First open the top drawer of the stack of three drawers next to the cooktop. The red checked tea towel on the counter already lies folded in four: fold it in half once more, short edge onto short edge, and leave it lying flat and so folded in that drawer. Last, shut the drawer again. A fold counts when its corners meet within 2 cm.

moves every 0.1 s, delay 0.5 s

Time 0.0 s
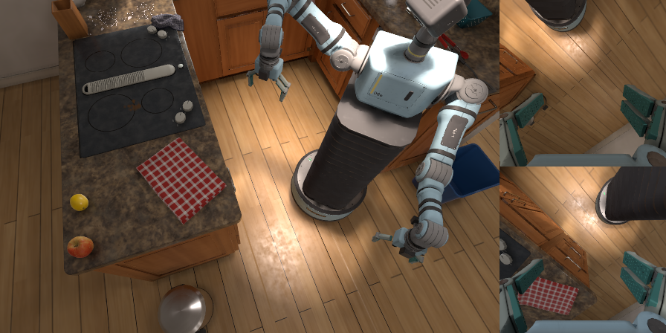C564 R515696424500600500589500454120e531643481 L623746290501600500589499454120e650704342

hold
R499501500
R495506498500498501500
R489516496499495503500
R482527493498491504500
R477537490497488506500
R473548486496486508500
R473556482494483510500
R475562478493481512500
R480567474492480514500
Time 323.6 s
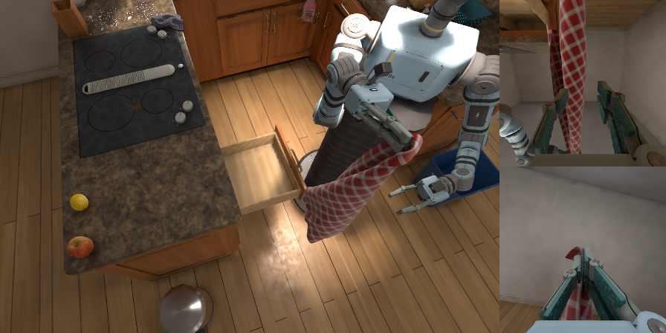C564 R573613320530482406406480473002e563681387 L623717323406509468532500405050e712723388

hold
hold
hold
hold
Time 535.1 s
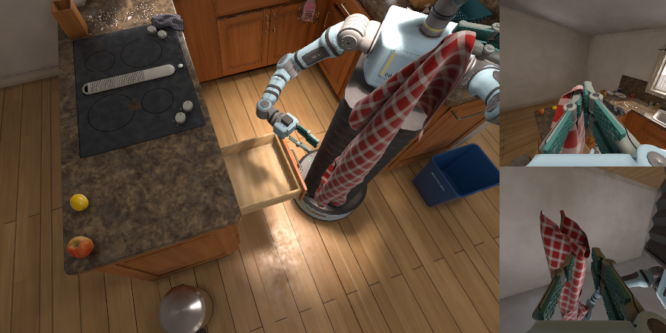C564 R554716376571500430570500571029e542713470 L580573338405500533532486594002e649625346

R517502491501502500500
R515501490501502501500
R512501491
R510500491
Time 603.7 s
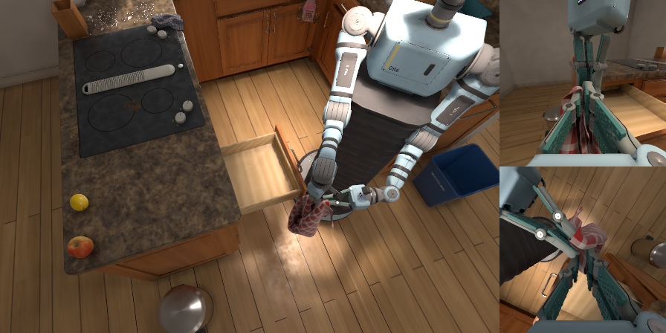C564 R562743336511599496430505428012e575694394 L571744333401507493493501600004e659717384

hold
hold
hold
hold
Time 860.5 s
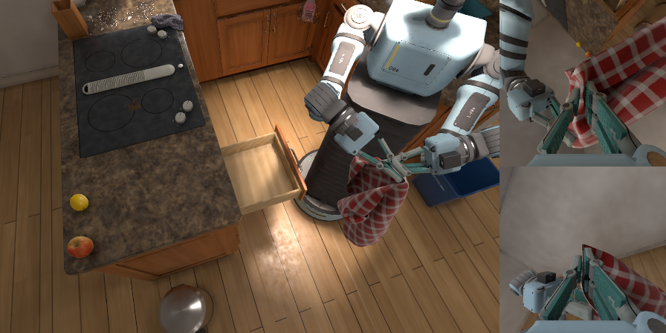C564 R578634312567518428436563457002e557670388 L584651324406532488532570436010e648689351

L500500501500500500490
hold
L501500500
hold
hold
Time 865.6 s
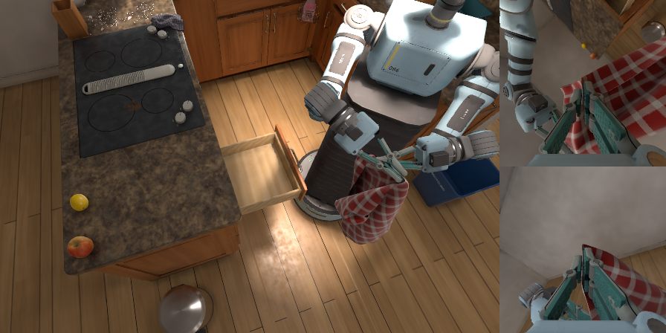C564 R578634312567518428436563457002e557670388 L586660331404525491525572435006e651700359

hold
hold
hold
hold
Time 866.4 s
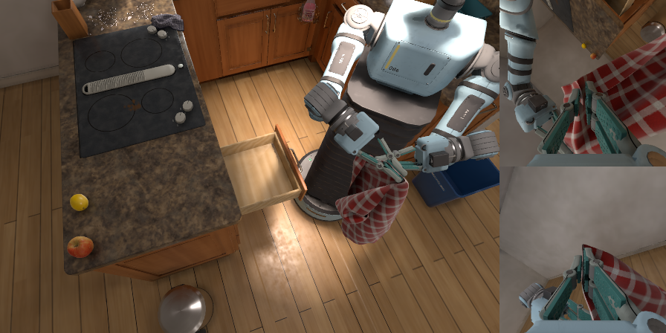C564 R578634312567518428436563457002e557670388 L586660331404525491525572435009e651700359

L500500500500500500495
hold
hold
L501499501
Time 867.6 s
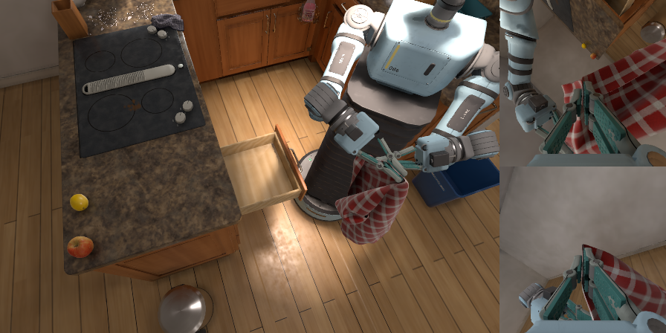C564 R578634312567518428436563457002e557670388 L586660331404525491525572435003e651700359

hold
hold
hold
hold
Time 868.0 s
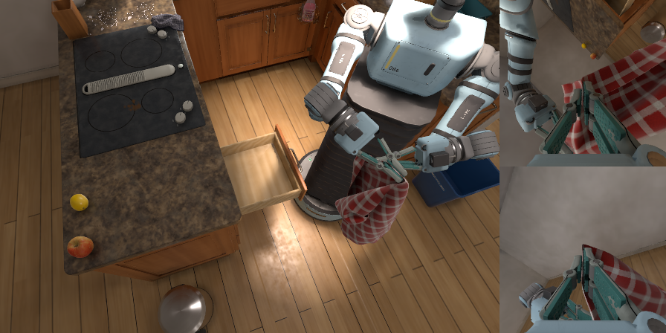C564 R578634312567518428436563457002e557670388 L586660331404525491525572435002e651700359

hold
hold
hold
hold
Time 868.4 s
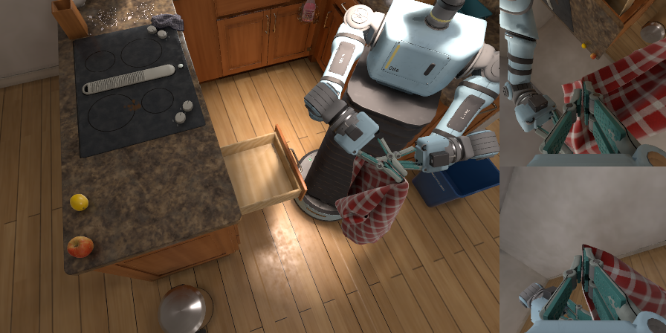C564 R578634312567518428436563457002e557670388 L586660331404525491525572435002e651700359

hold
hold
hold
hold
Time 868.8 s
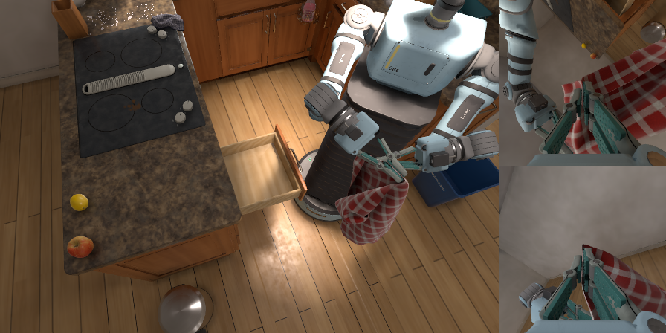C564 R578634312567518428436563457002e557670388 L586660331404525491525572435002e651700359

L500503502500500502500
L500505503500500503500
L500506503499500503500
L500506503499500503500
L500505503500500503500
L500505503500500503500
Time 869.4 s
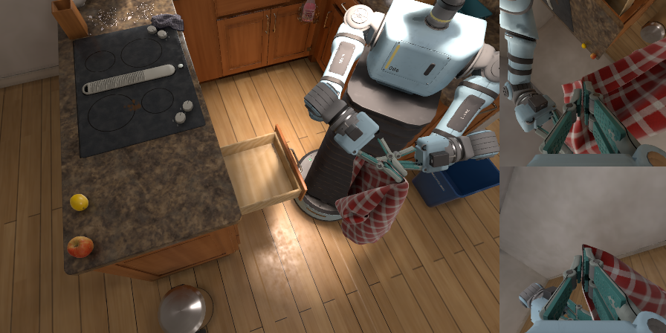C564 R578634312567518428436563457002e557670388 L586660331404525491525572435002e651700359

L500506504500500503500
L501506504500500504500
L501506503500501504500
L501506503499501503500
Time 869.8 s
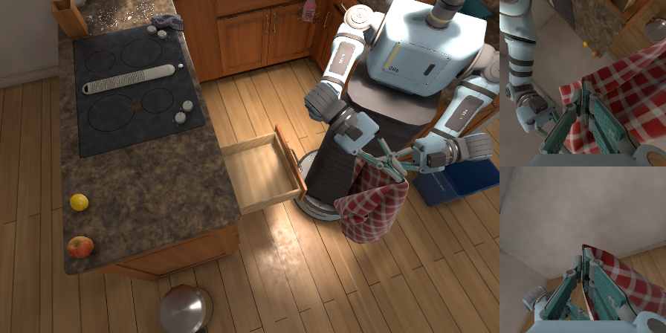C564 R579634312567518428436563457002e557670388 L586662332403521491522572434002e653704362

L500506503499500503500
L500506504500500503500
L500506504500500503500
L500506504500500503500
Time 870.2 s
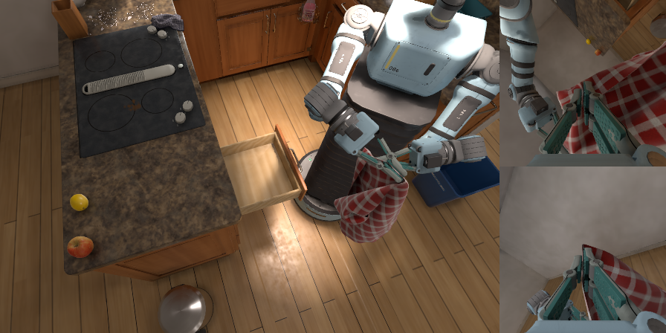C564 R578634312567518428436563457002e557670388 L586665333402516490518573434002e654708367

L500506503500500503500
R500499500 L500507503500501503500
L500507504500501503500
L500506504499500503500
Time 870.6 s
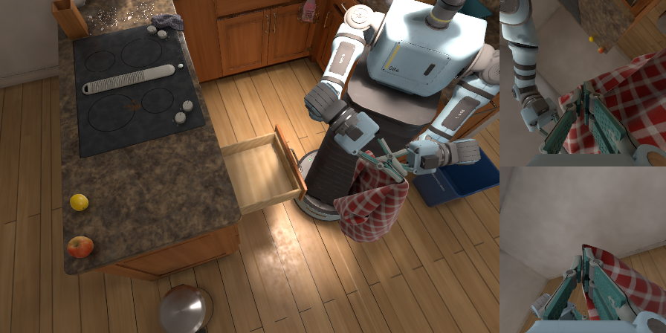C564 R579634312567518428436563457002e557670388 L586667334401511490514573434002e656711370

L501507504499500503500
L501507504500501502500
L500506503500501501500
R501498499499500499500
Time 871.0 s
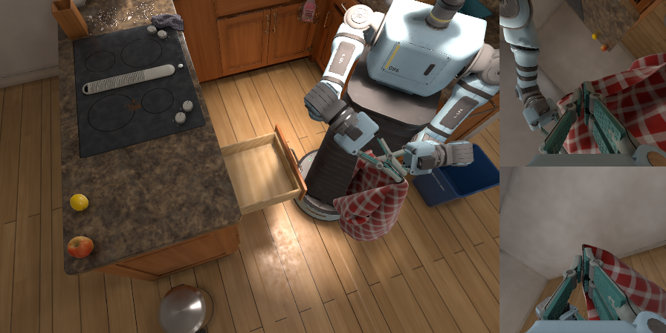C564 R578634312567518428436563457002e557670388 L586670335401506490511574434002e658714375

hold
R500497499
hold
hold
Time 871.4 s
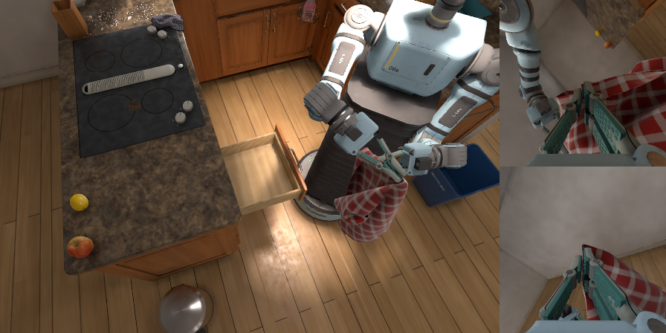C564 R578635312567519428436563457002e557670388 L586672337401500490507574433002e659716379

hold
hold
hold
hold
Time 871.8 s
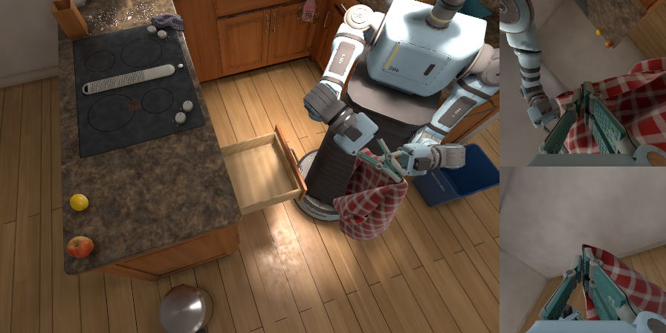C564 R578635312567518428436563456002e557670388 L586672337401499490506574433002e659716380

hold
hold
hold
hold
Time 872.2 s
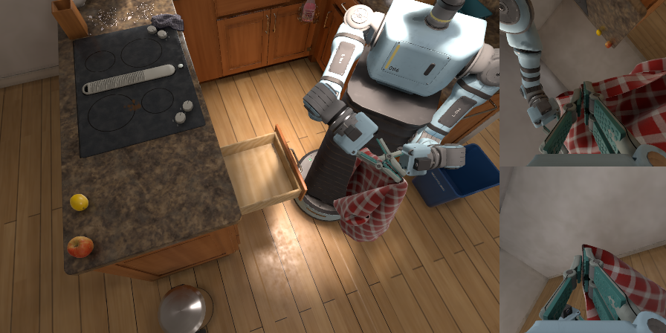C564 R578635312567518428436563456002e556670388 L586672337401499490506574433002e659716380

hold
hold
hold
hold
hold
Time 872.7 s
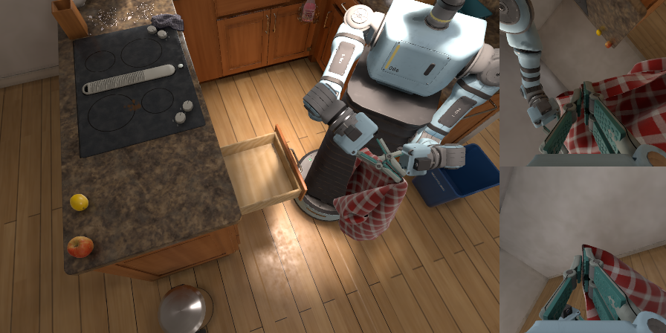C564 R578635312567518428436563456002e556670388 L586672337401499490506574433002e659716380

hold
hold
hold
hold
L500502501500501499514
L500502501500501499505
L501501501500500499500
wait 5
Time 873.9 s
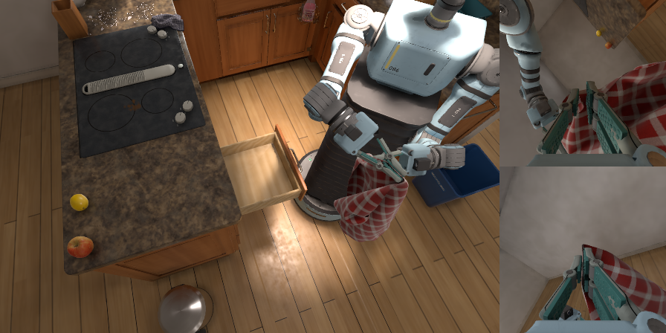C564 R578634312567518428436563456002e557670388 L586673337400500491506574433014e659716380

hold
hold
hold
hold
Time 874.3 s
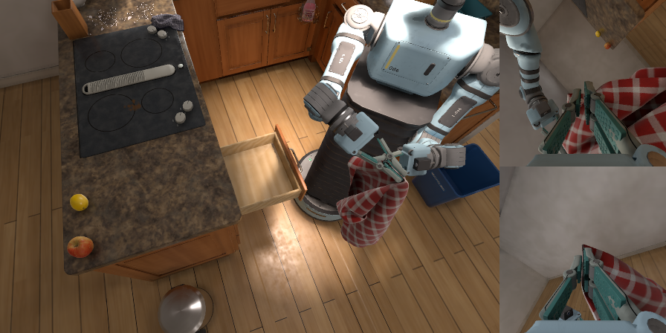C564 R578634312567517428436563456002e557670388 L586673337400501490507574433005e659716380

hold
hold
hold
hold
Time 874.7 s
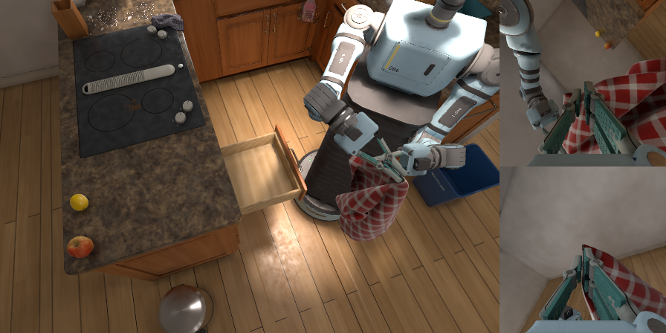C564 R578634312567517428436563456002e557670388 L586673337400501490507574433005e660716380

hold
hold
hold
hold
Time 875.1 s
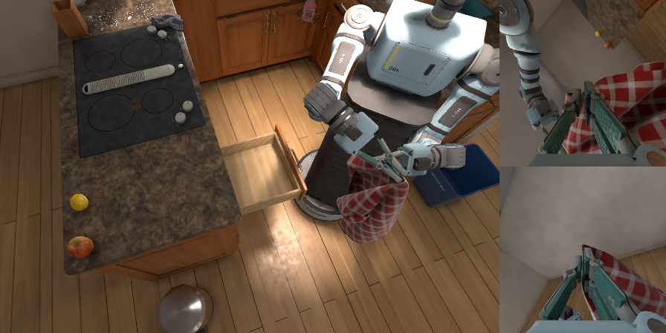C564 R578634312567517428436563456002e557670388 L586673337400501490507574433005e660716380

hold
hold
hold
hold
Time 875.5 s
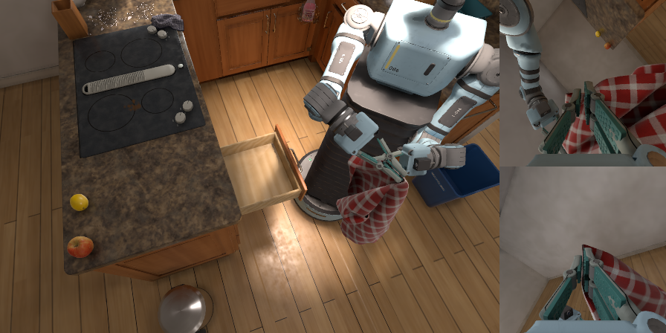C564 R578634312567517428436563456002e557670388 L586673337400501490507574433005e660716380

hold
hold
hold
hold
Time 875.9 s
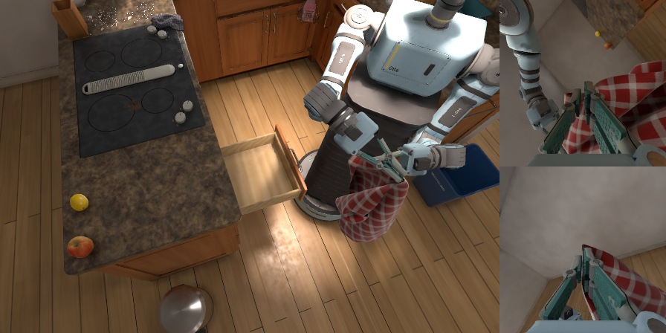C564 R578634312567517428436563456002e557670388 L586673337400501490507574433005e660716380

hold
hold
hold
hold
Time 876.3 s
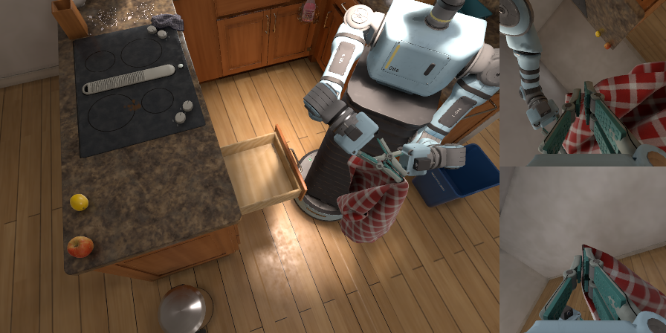C564 R578634312567517428436563456002e557670388 L586673337400501490507574433005e660716380

hold
hold
hold
hold
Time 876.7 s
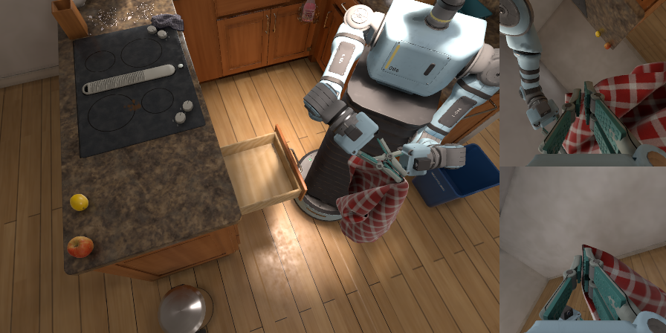C564 R578634312567517428436563456002e557670388 L586673337400501490507574433005e660716380

hold
hold
hold
hold
hold
